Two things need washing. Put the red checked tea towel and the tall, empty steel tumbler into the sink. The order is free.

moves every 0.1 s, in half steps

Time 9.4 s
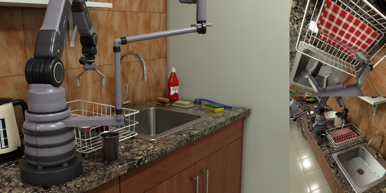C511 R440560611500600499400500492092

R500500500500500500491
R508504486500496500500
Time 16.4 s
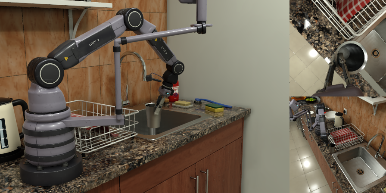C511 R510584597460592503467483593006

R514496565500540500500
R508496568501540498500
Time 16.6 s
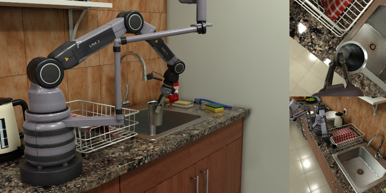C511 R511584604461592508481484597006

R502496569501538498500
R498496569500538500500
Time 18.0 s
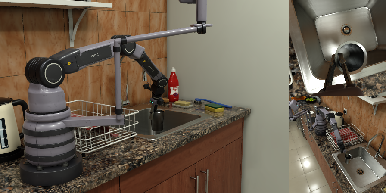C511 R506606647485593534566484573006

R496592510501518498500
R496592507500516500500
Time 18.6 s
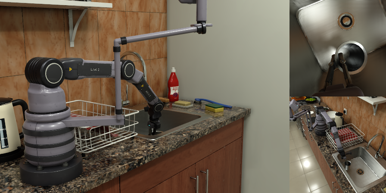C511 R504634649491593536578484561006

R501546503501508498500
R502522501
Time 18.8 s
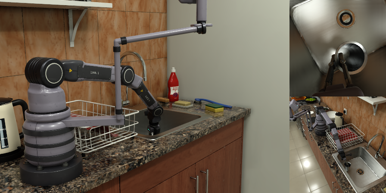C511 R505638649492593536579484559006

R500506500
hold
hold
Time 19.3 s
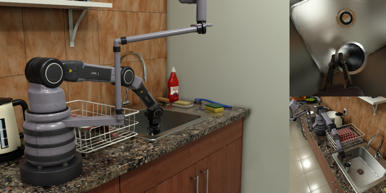C511 R505638649492593537579483559006

R500510500
R500512500
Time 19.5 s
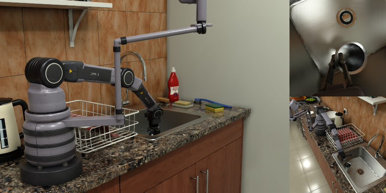C511 R505639649492593536579483559006

R500512500
R500512500
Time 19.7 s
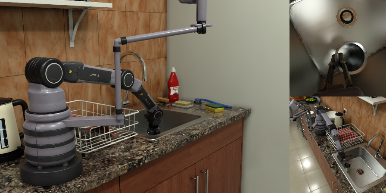C511 R504641649492593536579483559006

R500512500
R500512500
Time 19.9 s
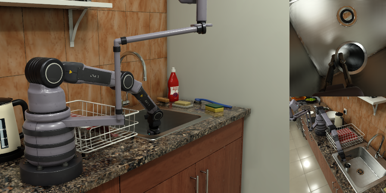C511 R504642649492593536579483559006

R500512500
R500500500
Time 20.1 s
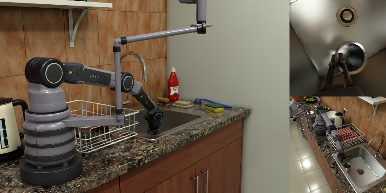C511 R505642649492593537579483559006

hold
hold
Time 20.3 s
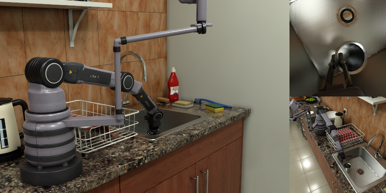C511 R504642649492593536579483559006

hold
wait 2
R500500500500500500530
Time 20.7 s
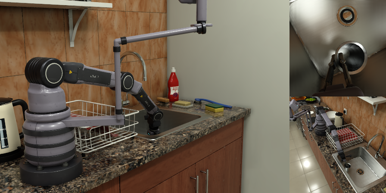C511 R504642649492593536579483559006

hold
hold
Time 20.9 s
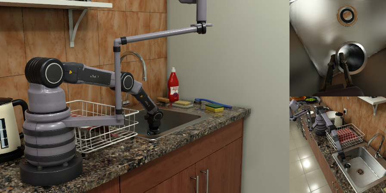C511 R504642649492593536579483559014

hold
hold
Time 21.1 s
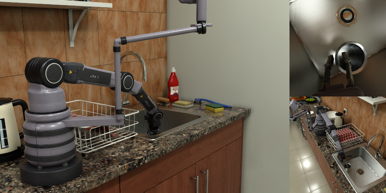C511 R504642649492593536579483559030

hold
hold
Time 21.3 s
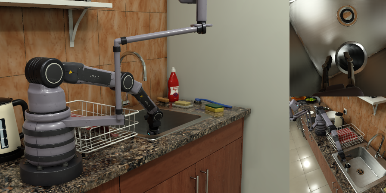C511 R504642649492593536579483559036

hold
R500474500
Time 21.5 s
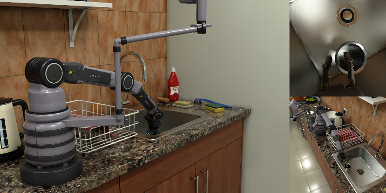C511 R504642649492593536579484559036

R500444500
R502416501
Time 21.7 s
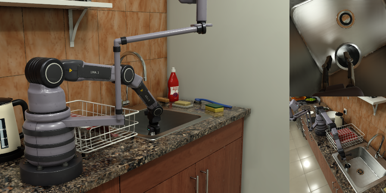C511 R504635649492593537579483559036

R500402500
R498394499
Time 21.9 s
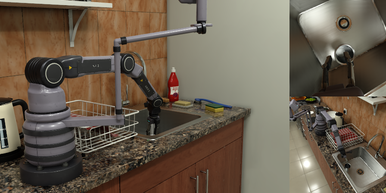C511 R505624649492593537579483559036

R497392498497500501503
R490394496494498501503
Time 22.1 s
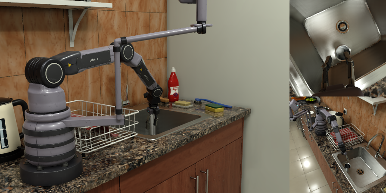C511 R504615649492593536579484559037

R483396494492496505506
R471400487487494506500
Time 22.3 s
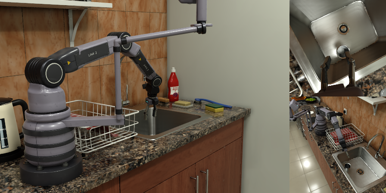C511 R502601648490594533578487561043

R458406481481490507508
R442418476475486510500
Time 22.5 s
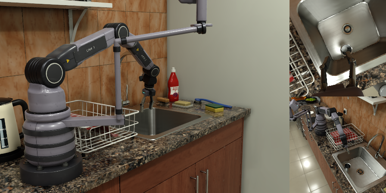C511 R497591646486596525576494565049

R432430470471486513511
R424446467468486513500
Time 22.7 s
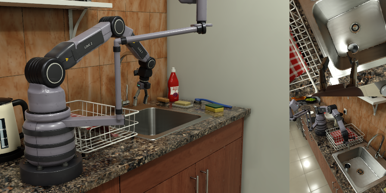C511 R490584643481597514573504569057

R421458464467486512509
R414464461467486512500
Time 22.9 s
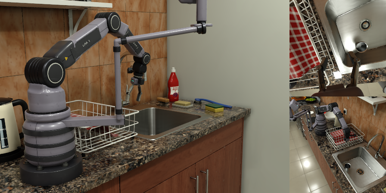C511 R481580639476597501568516571062

R407468460468486511505
R404476458470488510500
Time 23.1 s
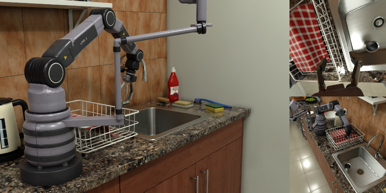C511 R471577635473596489564526572066

R403482459473492509500
R401490458476494509500
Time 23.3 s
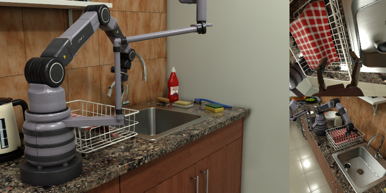C511 R461575630471593479561535571066

R401500458480494506500
R404514458482494506500
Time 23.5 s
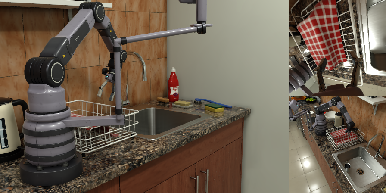C511 R453575627470592474560540570065

R412526460482496506500
R426540468485498505500
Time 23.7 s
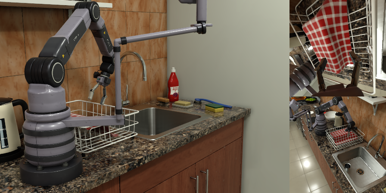C511 R443578622469589467558545568066

R440546475489498503500
R461542483493498503500
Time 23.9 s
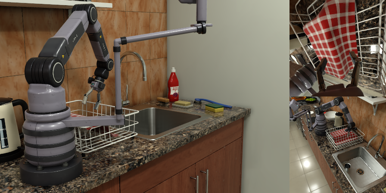C511 R437583619468587463557549566066

R477532491496498502500
R489518495
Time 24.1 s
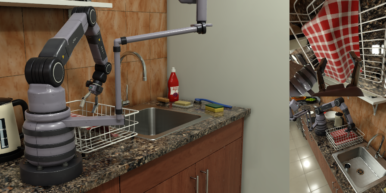C511 R434587618468586462556550566066

hold
hold
hold
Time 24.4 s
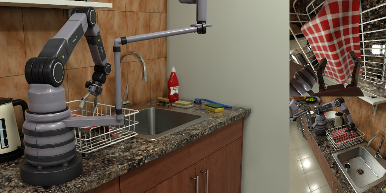C511 R433587618467586462556550566066

R498516492
R493532484
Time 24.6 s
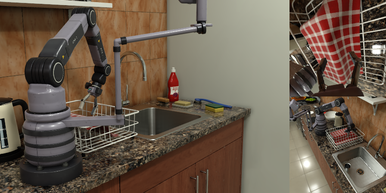C511 R433589617467586462556550566065

R488538481
R487534483
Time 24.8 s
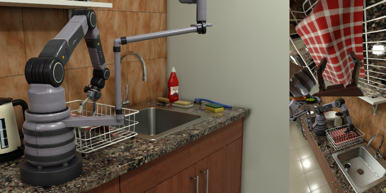C511 R432593615467586462556550566066

R491528488
R494520491
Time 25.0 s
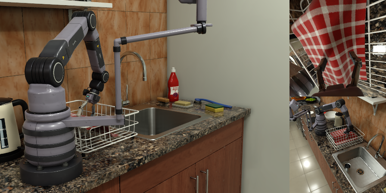C511 R431596614467586462556550566066

hold
hold
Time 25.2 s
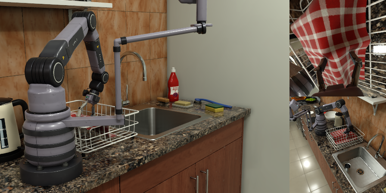C511 R431596613467586461555551566066

R498504499500500500490
R498504499501500498490
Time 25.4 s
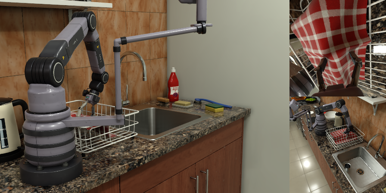C511 R430596613467586461555551566065

R500502500501500498490
R500502500501500498495
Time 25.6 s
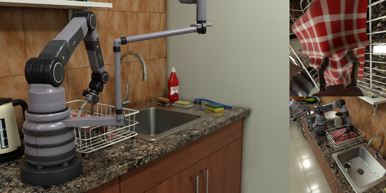C511 R430596613467586461555551566058

hold
R500504500501500498490
